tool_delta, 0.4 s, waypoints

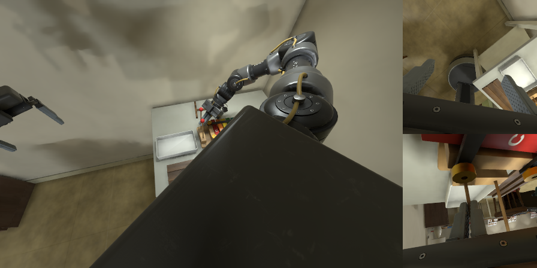R 2 591 448, -60 64 -48, 63 0 -78, 5. L -473 320 209, 0 100 0, 66 0 75, 110. Base. Head -49 57. Camera 693, 0 84 54, 100 0 0

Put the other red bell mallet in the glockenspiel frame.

R504500503500500500499 L500500500 B500500500 E501500
